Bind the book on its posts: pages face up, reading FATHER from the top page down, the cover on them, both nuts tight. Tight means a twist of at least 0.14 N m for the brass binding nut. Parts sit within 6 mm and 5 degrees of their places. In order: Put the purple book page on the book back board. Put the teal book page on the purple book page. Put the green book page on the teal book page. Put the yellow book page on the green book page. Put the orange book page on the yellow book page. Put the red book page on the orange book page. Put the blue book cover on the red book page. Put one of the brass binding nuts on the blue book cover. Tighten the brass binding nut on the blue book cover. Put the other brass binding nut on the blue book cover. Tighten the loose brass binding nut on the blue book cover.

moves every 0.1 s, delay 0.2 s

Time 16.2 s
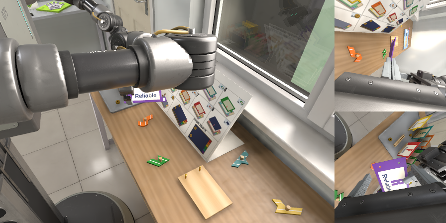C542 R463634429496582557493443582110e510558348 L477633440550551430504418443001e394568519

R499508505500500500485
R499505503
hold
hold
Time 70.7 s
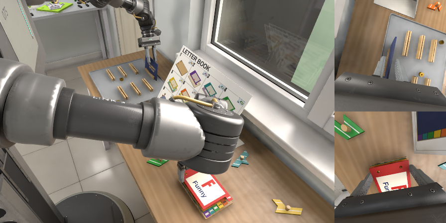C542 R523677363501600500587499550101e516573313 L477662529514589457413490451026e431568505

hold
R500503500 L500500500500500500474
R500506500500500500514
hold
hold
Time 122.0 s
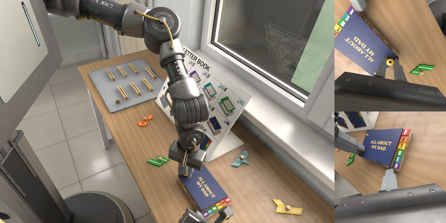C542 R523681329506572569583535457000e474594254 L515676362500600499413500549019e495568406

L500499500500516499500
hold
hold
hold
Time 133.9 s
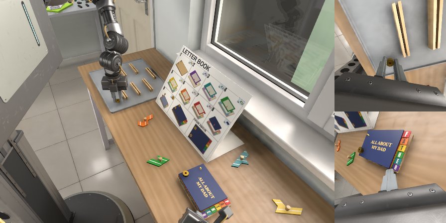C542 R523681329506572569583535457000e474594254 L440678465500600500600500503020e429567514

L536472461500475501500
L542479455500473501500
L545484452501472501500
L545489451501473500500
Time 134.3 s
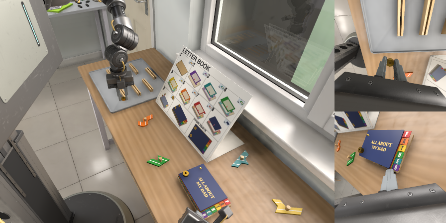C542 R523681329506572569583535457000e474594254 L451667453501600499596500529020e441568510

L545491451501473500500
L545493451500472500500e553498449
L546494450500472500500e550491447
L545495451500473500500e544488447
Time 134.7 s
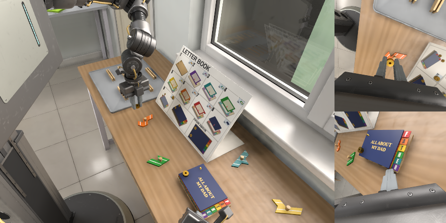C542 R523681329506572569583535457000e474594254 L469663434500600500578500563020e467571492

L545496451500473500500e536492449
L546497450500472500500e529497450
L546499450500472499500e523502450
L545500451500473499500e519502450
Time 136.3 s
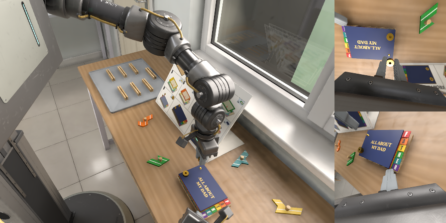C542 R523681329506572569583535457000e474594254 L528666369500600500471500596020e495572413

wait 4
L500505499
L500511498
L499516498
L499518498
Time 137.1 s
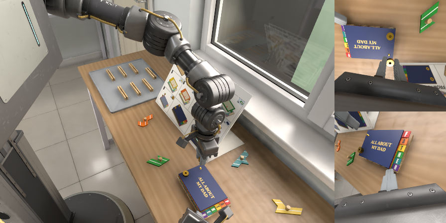C542 R523681329506572569583535457000e474594254 L528668369500600501471499596020e494573411

L499516499
L500511499
L500506499
L500504500
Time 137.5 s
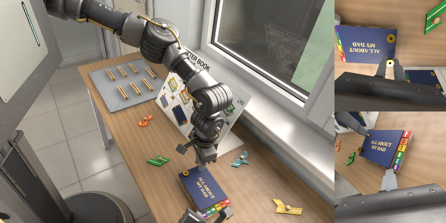C542 R523681329506572569583535457000e474594254 L528674368500600501471499596020e493577409

hold
hold
hold
L500499500500503500500
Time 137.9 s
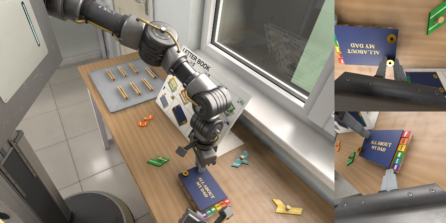C542 R523681329506572569583535457000e474594254 L528676368500600500471500596020e492578408

L500500501500521500500
L500501501500541500500
L500501501500552500500
L500502501500554500500
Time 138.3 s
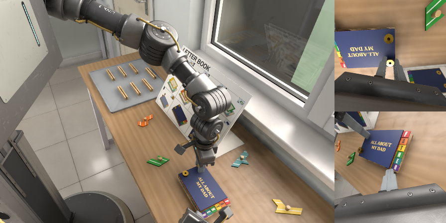C542 R523681329506572569583535457000e474594254 L528676368500600500489500599020e492578408

L500502501500555500500
L500502501500555500500
L501502501500554500500
L501502501500555500500
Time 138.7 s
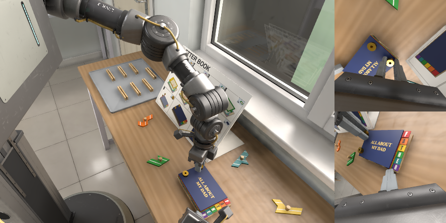C542 R523681329506572569583535457000e474594254 L528676369500600500561500579020e494574408

L501501501500555500500
L501501501501554500500
L501502501501554500500
L501502500500555500500
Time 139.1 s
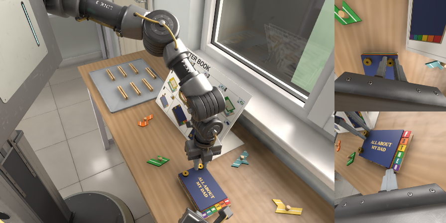C542 R523681329506572569583535457000e474594254 L528676369500600500599500515020e495570406

L501502500500549500500
L500501500500535500500
L500501501500523500500
L500502501501518500500
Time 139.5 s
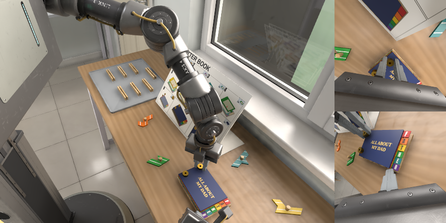C542 R523681329506572569583535457000e474594254 L529676369500600500585500447020e495566403

L500502500501518500500
L500501500500518500500
L500501500500518500500
L500502500500517500500
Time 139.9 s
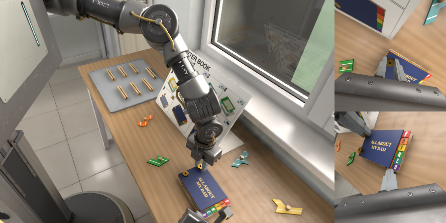C542 R523681329506572569583535457000e474594254 L529676369500600500568500426020e495564402

L500502500500517500500
L500502501500518500500
L500501501500518500500
L500501500500518500500
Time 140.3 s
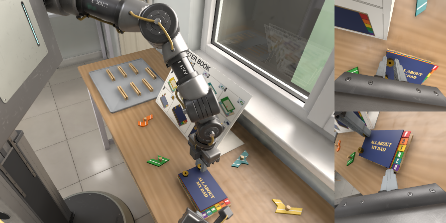C542 R523681329506572569583535457000e474594254 L529676369500600500548500412020e495563401

L500502500500517500500
L500502500500517500500
L500501500500517500500
L500501500500518500500
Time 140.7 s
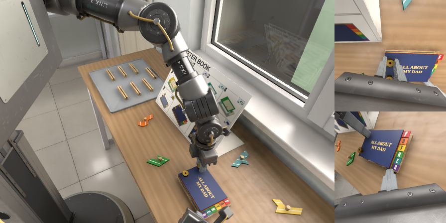C542 R523681329506572569583535457000e474594254 L529676368500600500524500403020e495562400

L500501500500518500500
L500502500500518500500
L500502500500517500500
L500501500500522500500
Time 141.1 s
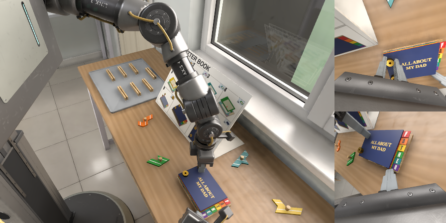C542 R523681329506572569583535457000e474594254 L529676368500600500499500400020e495562400

L500501500500535500500
L500501500500547500500
L499501500500553500500
L499501500500554500500
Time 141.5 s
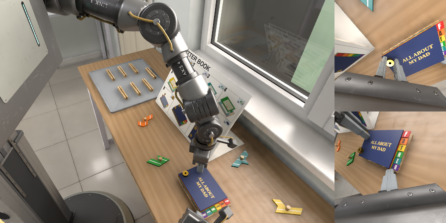C542 R523681329506572569583535457000e474594254 L529676368500600500460500408020e495562399

L499501500500555500500
L499502500500555500500
L499501500500555500500
L499501500500555500500
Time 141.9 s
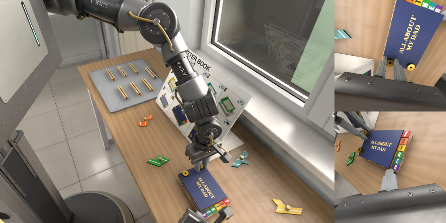C542 R523681329506572569583535457000e474594254 L529676368500600500408500461020e495562399

L499501501500555500500
L499501501500554500500
L499501501500540500500
L499501501500519500500
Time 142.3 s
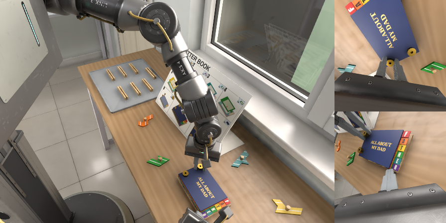C542 R523681329506572569583535457000e474594254 L528676368500600500407500536020e495561399

hold
hold
L500500500500500500500
hold
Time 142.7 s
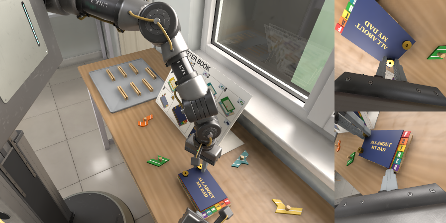C542 R523681329506572569583535457000e474594254 L528676368500600500420500560020e495561400

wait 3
L500501500500477500514e500513510
L501501500500454500510e498526518
L501501501500442500500e496531518
L500500503500442500500
L500500502500442500500
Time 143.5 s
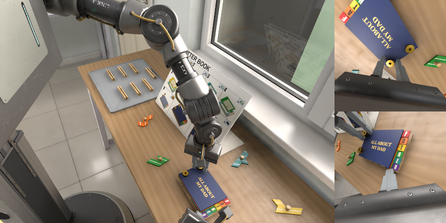C542 R523681329506572569583535457000e474594254 L528676368500600500406500533034e495566403

L500499500500443500500
L500499500500443500500
L500500500500443500500
L500500500500442500500
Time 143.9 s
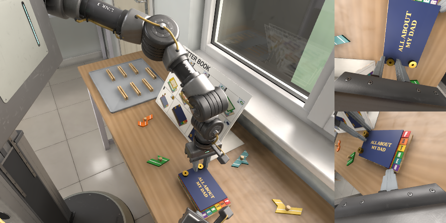C542 R523681329506572569583535457000e474594254 L528676368500600500416500445030e493575407

L500500500500441500500
L500499501500442500500
L500499500500442500500
L500500500500443500500
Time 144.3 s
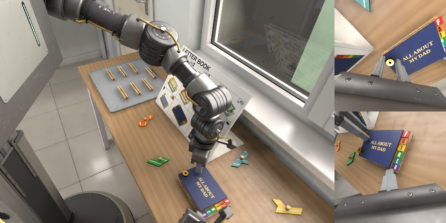C542 R523681329506572569583535457000e474594254 L529676368500600500472500404030e492578408

L500500499500443500500
L500500500500443500500
L500499500499442500500
L499500500499442500500
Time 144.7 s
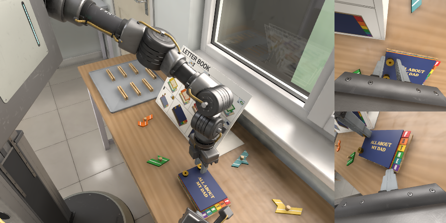C542 R523681329506572569583535457000e474594254 L529676369500600500551500414030e490582409

L500500501500442500500
L500500500500442500500
L500499500500442500500
L499499500500442500500
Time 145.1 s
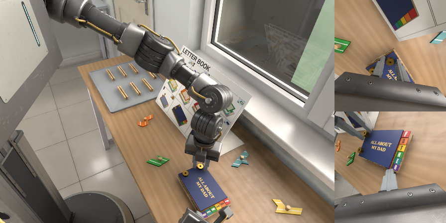C542 R523681329506572569583535457000e474594254 L529676369500600499597500477030e489586410

L500499500500442500500
L500500500500442500500
L500500500500442500500e497504499
L500500500499442500500
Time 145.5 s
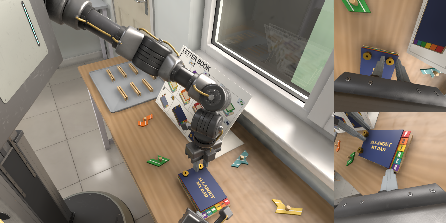C542 R523681329506572569583535457000e474594254 L529675368501600500583500555030e487589410

L500500500499446500500
L499500501500465500500
L500499500500485500500
hold
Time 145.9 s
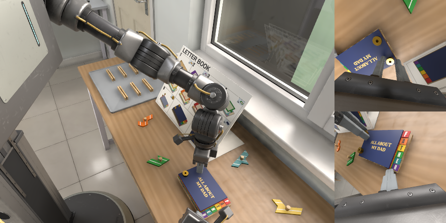C542 R523681329506572569583535457000e474594254 L529675369500600500519500598030e486592410

hold
L500500500500524500480
L500500500500547500500
L500500500501559500500
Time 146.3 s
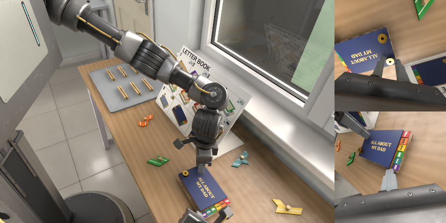C542 R523681329506572569583535457000e474594254 L529675369500600500506500600030e485592410

L500500500501559500500
L500500501500560500500
L500500501500559500500
L500500501501559500500
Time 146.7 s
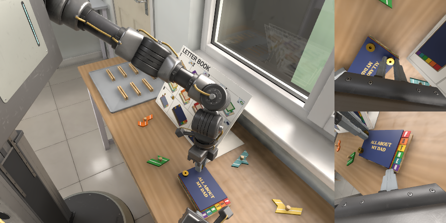C542 R523681329506572569583535457000e474594254 L529675368500600500570500571020e487589409

L500500500501559500500
L500500500501559500500
L500500500501559500500
L500500500500559500500
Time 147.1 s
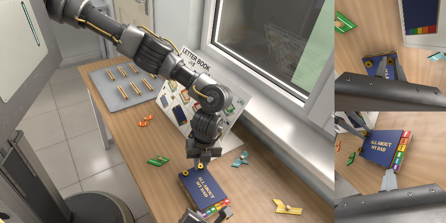C542 R523681329506572569583535457000e474594254 L528675368500600500599500486020e489586409

L500500500500560500500
L501500500500559500500
L501500500500560499500
L501500500500559499500
